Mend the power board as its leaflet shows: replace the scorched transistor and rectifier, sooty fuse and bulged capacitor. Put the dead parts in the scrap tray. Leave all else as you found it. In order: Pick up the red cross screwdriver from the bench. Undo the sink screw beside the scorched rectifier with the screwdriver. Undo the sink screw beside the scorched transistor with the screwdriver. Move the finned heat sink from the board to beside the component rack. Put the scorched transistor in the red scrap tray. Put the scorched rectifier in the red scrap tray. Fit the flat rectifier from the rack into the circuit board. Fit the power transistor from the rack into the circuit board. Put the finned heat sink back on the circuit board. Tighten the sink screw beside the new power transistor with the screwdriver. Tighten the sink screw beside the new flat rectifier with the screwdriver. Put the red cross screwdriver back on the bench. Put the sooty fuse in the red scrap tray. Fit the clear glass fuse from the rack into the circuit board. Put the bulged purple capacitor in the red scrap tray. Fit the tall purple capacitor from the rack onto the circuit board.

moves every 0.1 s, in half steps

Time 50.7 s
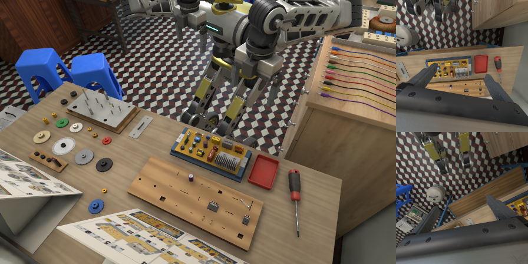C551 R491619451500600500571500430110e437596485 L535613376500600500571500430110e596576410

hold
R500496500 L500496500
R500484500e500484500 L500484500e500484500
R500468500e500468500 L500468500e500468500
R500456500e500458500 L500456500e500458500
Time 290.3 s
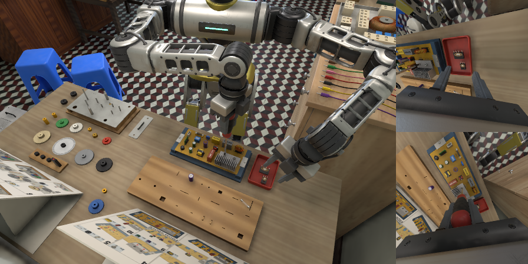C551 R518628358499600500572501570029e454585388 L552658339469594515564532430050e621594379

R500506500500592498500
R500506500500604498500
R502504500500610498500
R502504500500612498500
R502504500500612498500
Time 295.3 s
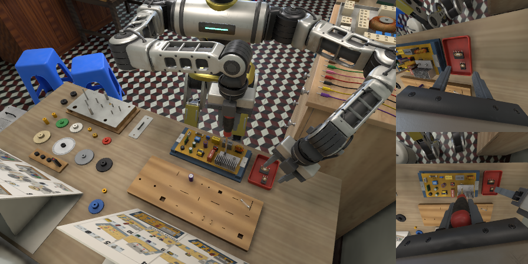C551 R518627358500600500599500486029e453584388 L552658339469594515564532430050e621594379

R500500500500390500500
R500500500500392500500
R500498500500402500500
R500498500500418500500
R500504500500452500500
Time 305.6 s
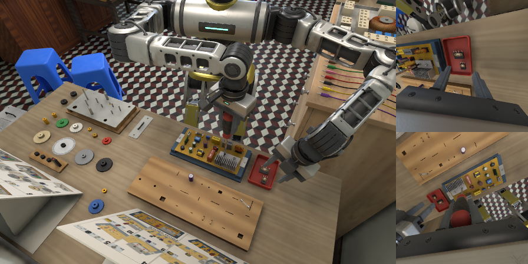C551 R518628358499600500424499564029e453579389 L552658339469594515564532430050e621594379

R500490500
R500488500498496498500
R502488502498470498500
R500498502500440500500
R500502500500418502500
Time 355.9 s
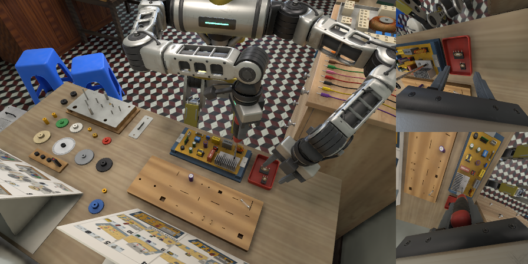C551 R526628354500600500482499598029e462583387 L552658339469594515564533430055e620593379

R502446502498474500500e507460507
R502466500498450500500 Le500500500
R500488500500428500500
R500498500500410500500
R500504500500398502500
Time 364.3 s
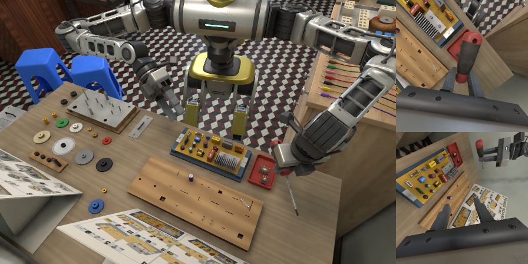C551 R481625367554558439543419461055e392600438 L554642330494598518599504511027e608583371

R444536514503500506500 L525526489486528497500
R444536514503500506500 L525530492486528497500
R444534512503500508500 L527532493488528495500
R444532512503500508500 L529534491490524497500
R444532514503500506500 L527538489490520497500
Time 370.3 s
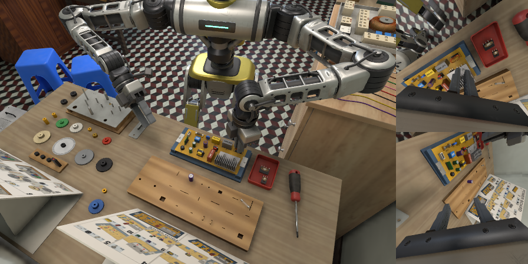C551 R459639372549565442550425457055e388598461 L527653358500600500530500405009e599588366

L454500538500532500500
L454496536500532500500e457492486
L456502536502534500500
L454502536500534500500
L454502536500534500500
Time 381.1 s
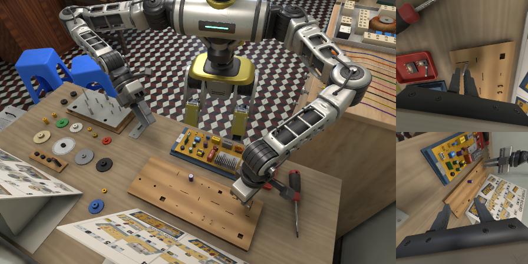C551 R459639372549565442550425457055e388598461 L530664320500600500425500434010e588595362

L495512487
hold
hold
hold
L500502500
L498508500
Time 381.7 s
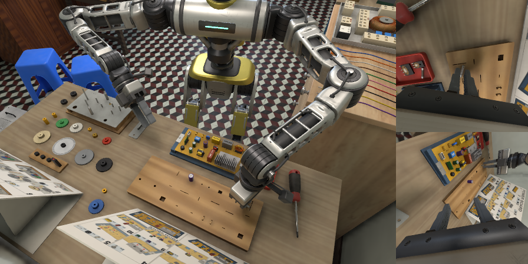C551 R459639372549565442550425457055e388598461 L530666319500600500425500434010e586596362

L498512500
L500510500
L500506500
hold
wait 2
L500502500
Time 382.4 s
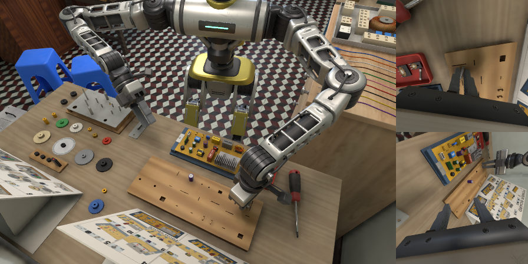C551 R459639372549565442550425457055e388598461 L530667319500600500425500434010e586597362

hold
hold
hold
L500500500500500500490
hold
hold
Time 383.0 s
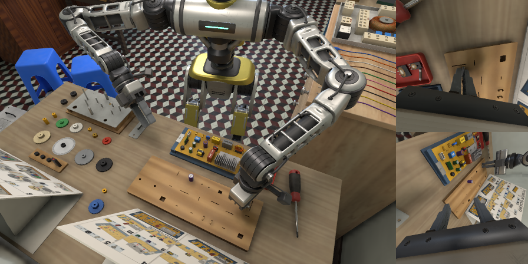C551 R459639372549565442550425457055e388598461 L530668319500600500425500434005e586597362

hold
hold
hold
L500486502
L497472506
L492460517500498500500
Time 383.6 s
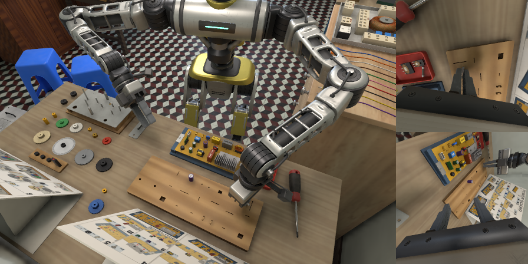C551 R459639372549565442550425457055e388598461 L530665319500600500425500434005e586596362

L487458531502494500500e508472501
L477464544502492500500
L473474551500490500500
L470482555500490500500
L470484557502490500500
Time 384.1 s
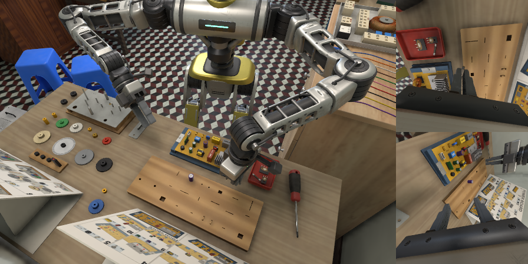C551 R459639372549565442550425457055e388597461 L523656333500600500431500428005e588591362

L468490559502490500500
L466494561500488500500
L467498563500488500500e484490496
Re500508500 L467498563500490500500
L467502565502490500500e478494496
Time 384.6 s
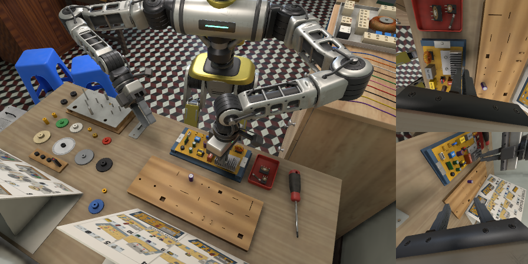C551 R459639372549565442550425457055e388598461 L514655350500600500439500421005e585589362

Re500506500 L467502565502488500500
L467500563500488500500
L469504563500490500500e470498497
Re500498500 L470500561500490500500
L472502561502488500500
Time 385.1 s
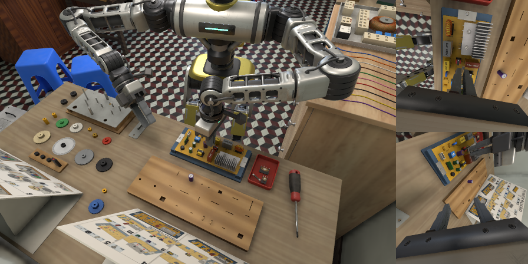C551 R459639372549565442550425457055e388599461 L506655367500600500448500415005e578588361

L470504561502488500500
L468508559500490500500
L468514553500492500500
L473524546500492500500
L483530530
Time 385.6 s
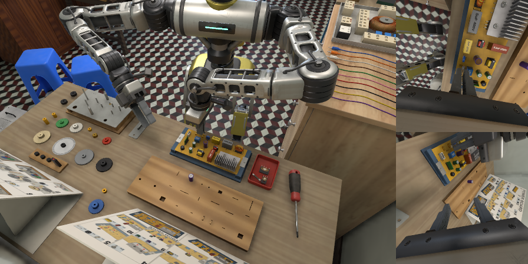C551 R459639372549565442550425457055e388598461 L498659381500600500455500411005e566589360

L491528513
L496518504
hold
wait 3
L502502500
L500504500
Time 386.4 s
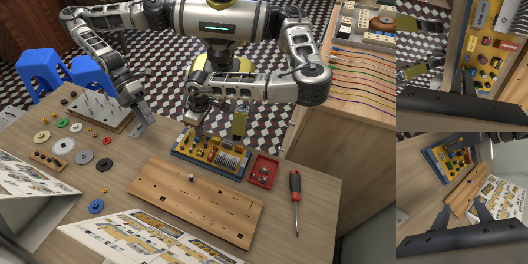C551 R459639372549565442550425457055e388598461 L497662382500600500455500411005e564592360

L500506500
hold
hold
hold
L500502500
hold
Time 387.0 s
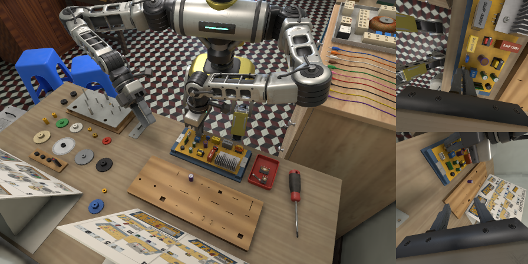C551 R459639372549565442550425457055e388598461 L497663382500600500455500411005e564592360

L500504500
L500506500
L500508500
L500508500
L500508500
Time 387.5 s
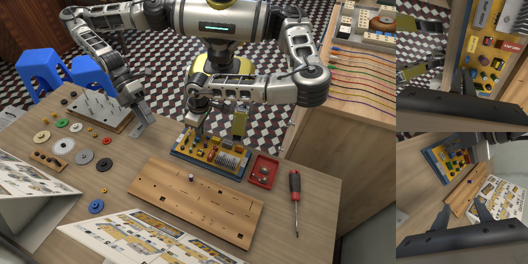C551 R459639372549565442550425457055e388598461 L497664382500600500455500410005e564593360

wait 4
L500502500
L500500500
L500498500
hold
hold
L500498500500500500514
L500498500500500500505
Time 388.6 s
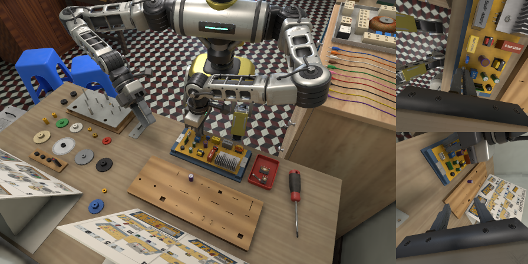C551 R459639372549565442550425457055e388598461 L497664382500600500455500410018e564593360

hold
hold
hold
hold
L500496500
L500490500
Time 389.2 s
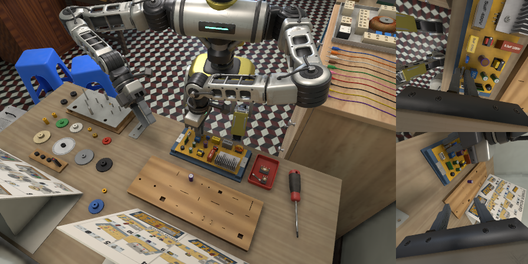C551 R459639372549565442550425457055e388598461 L497664382500600500455500410010e564593360

L500482500
L500478500
L502486500
hold
L500500500
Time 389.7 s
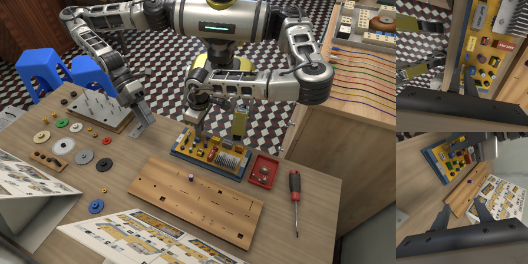C551 R459639372549565442550425457055e388598461 L498660382500600500455500410010e565591360

hold
L500498500500500500511
L500492498
L503484494
L505482486
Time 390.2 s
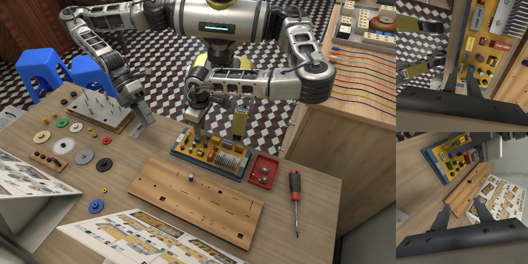C551 R459639372549565442550425457055e388598461 L498658381500600500455500410021e565590360

L510484479
L515490471
L517496468
L516502465
L511506467
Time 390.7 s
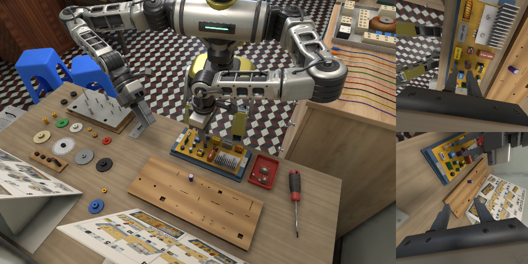C551 R459639372549565442550425457055e388598461 L502656373500600500455500410021e571589360

L509510475
L506512484
L503508492
hold
hold
hold
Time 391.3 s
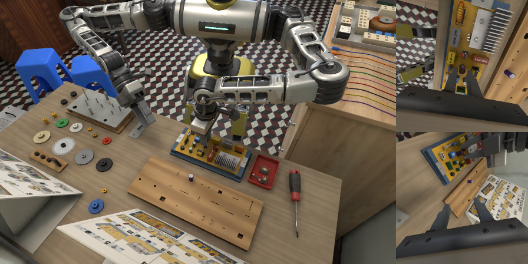C551 R459639372549565442550425457055e388598461 L503658370500600500455500410021e573590360

L500506500
L500512498
L500516498
L498516500
L498514502
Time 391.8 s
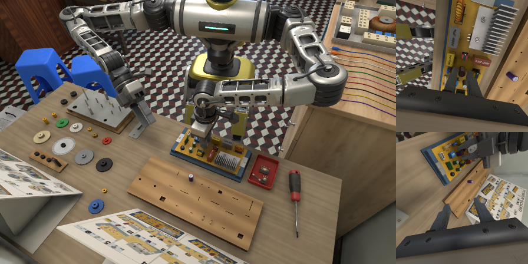C551 R459639372549565442550425457055e388598461 L502662370500600500455500410021e573592360

L500512500
L502508500
hold
hold
L500500500
L500500500500500500487
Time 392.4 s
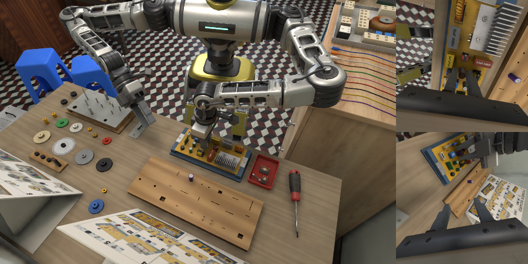C551 R459639372549565442550425457055e388598461 L503663370500600500455500410021e572593360

hold
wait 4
L500498500
L500496500
hold
hold
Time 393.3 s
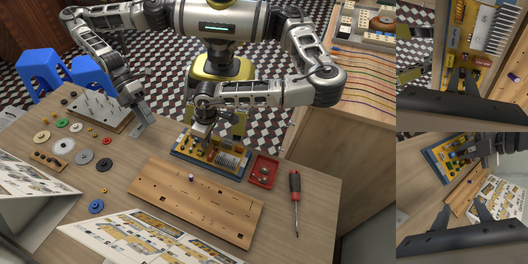C551 R459639372549565442550425457055e388598461 L503663370500600500455500410015e572593360

hold
L500498498
L500494500
L502492500
L502490500
L500488498
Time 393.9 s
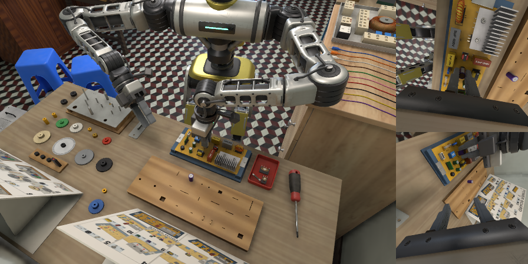C551 R459639372549565442550425457055e388598461 L503661370500600500455500410015e573592360

L500486500e500486500
L500484500
L500482502
L498482500
L498482500
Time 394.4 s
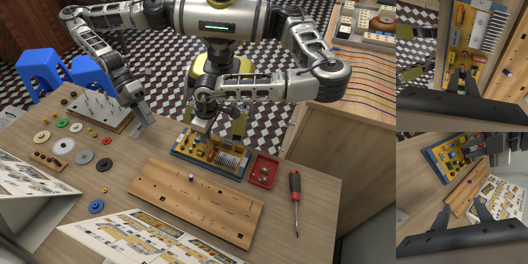C551 R459639372549565442550425457055e388598461 L503656370500600500456500410015e573589360

L500488500
hold
hold
hold
L506492497500492500500
L517484494500482500500
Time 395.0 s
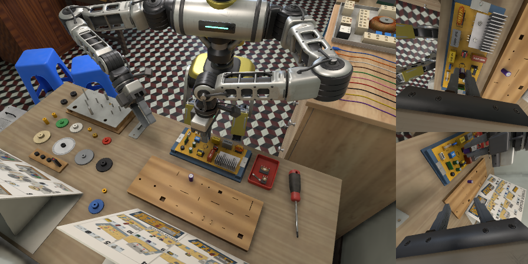C551 R459639372549565442550425457055e388598461 L503654369500600500458500409015e574588360

L529482489500474500500
L538486486500468500500
L544492484502464500500
L548498487502464500500
L550500485500464498500e547494511
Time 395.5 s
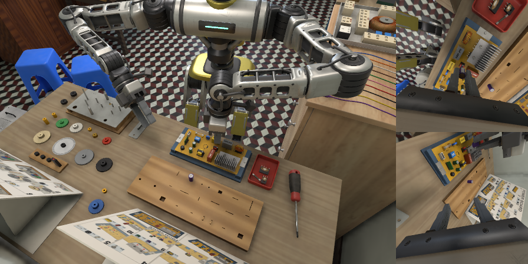C551 R459639372549565442550425457055e388598461 L513651366499600500486500401015e585587362

L550500485500464498500
L548500485500464500500
L548500485500464500500
L548502485500464500500
L548502487500464498500
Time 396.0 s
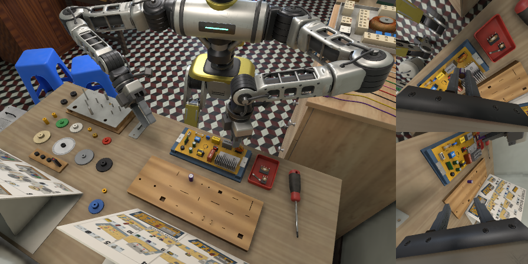C551 R459639372549565442550425457055e388598461 L527651362500600500520500402015e598587366

L548502487500464498500
L548500485500466500500e542496522
L548500485500466500500
L546500487500464500500
L546500487500464500500
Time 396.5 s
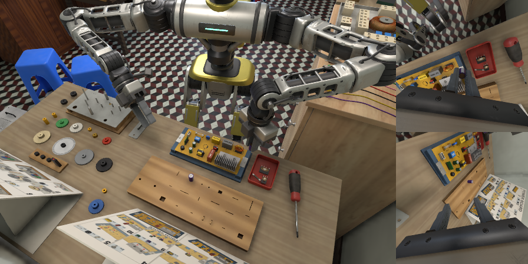C551 R459639372549565442550425457055e388599461 L539652358500600500551500414015e610587372

L543502488500464500500
L537508492502464500500
L531514495504464502500
L524516496504464504500
L518520498503466506500e522506516
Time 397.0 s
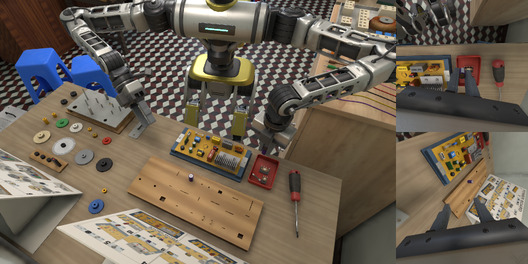C551 R459639372549565442550425457055e388599461 L549654355498600502577503437015e618589377

Re500494498 L514530499503468506500
L512538497503472506500e513512511
L508538499504480504500
L500528498502488502500
L500520500
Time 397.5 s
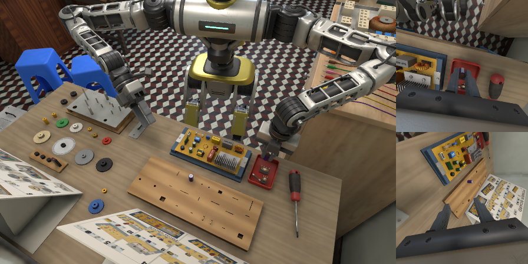C551 R459639372549565442550425457055e388597461 L552662355493600504589508455015e621592379

hold
hold
hold
L500506500
L500514502
L500518502
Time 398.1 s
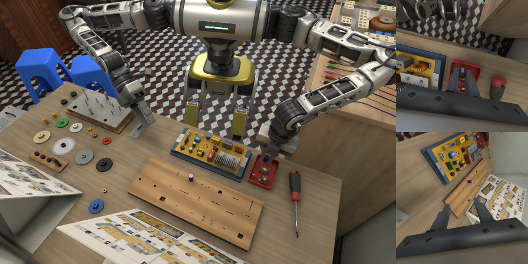C551 R459639372549565442550425457055e388597461 L551665355492600504589509456015e620593379

L500516500
hold
hold
L500500500
hold
L500500500500500502514
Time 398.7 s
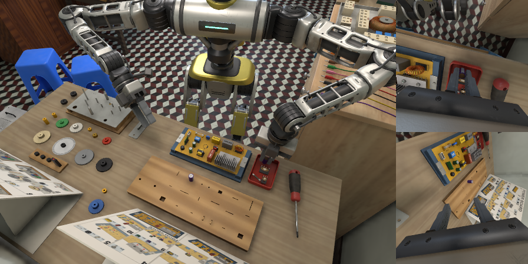C551 R459639372549565442550425457055e388597461 L551667355492600504589509456015e620594379

L502502500500500502508
L502502500500500500500
L500502500
L500500500
L500490500
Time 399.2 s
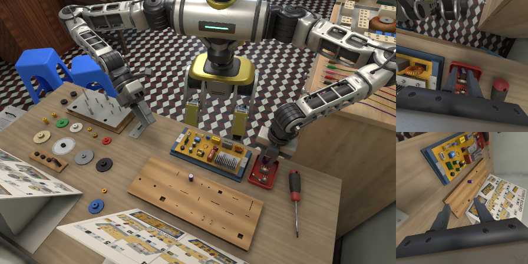C551 R459639372549565442550425457055e388597461 L552667355492600504589509456023e620594379

L502478498
L502468498
L502464498
L500476498
L500492498
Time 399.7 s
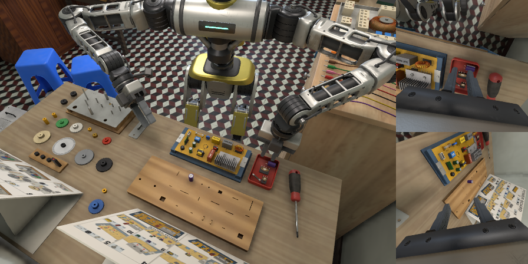C551 R459639372549565442550425457055e388597461 L552660355492600504589509456023e622592380

hold
L500500500
L498498500
L492488497498500498500
L483476492498500496500
L467472489498500496500
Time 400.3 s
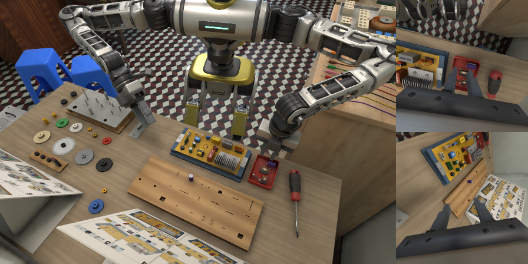C551 R459639372549565442550425457055e388597461 L550658354494600503589507456023e620591379

L449474485498500496500e454482463
L437484484498500496500
L429492485498500498500
L429498485498500498500
L431500483
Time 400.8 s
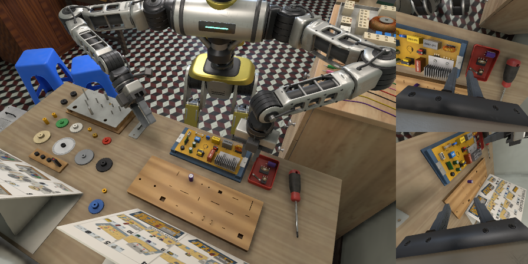C551 R459639372548565442550425457055e388598461 L534654350497600502590504456023e604588368

L431502483
L429502483498500500500e430496475
L429500483498500498500
L429500483
L431500483
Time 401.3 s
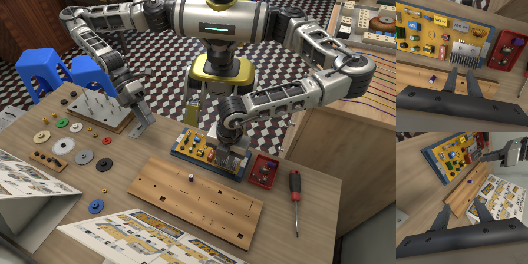C551 R459639372549565442550425457055e388598461 L514654345498600501590502456023e585588362

L431500483498500500500
L431500483498500498500
L431502483498500498500
L435512483e430506501
L443522484
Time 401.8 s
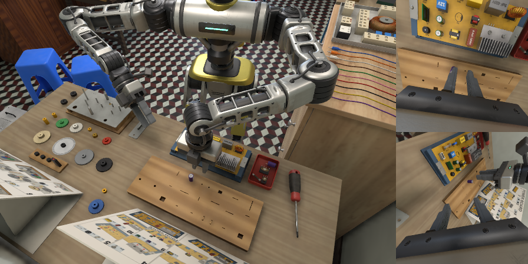C551 R459639372548565442550425457055e388598461 L496655341500600501590500456023e565590360

L461528488
L479528492
L492518495
L498506498
hold
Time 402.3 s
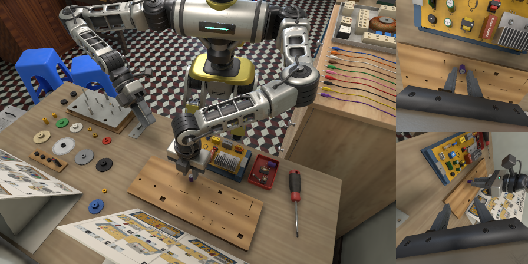C551 R459639372549565442550425457055e388598461 L490660339500600500590500456023e558593361

hold
L500506500
L502512502
L502514502
L500514500
L500514500
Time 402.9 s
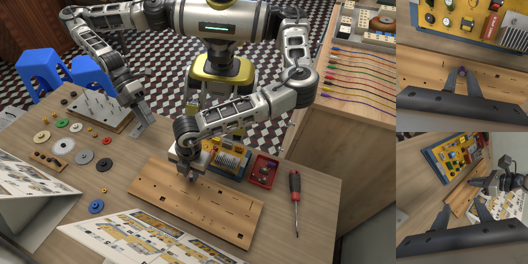C551 R459639372549565442550425457055e388598461 L490663339500600500590500456023e558595361

L500514500
hold
hold
L500500500
hold
L500500500500500500486
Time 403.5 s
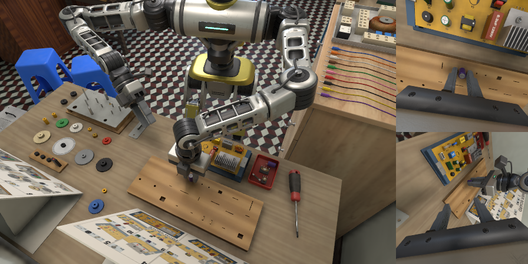C551 R459639372549565442550425457055e388598461 L490665339500600500590500456023e558596361

hold
hold
hold
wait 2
L502496500
L502492500
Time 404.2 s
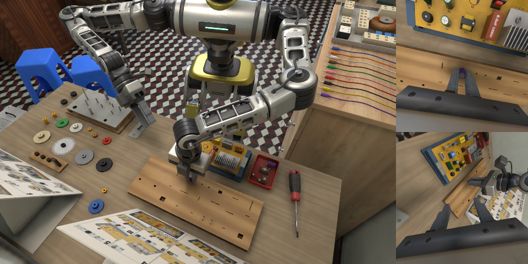C551 R459639372549565442550425457055e388598461 L491665339500600500590500456015e558596361

L502488500
L502484502
L503470506
L505458513
L508460519e514470497
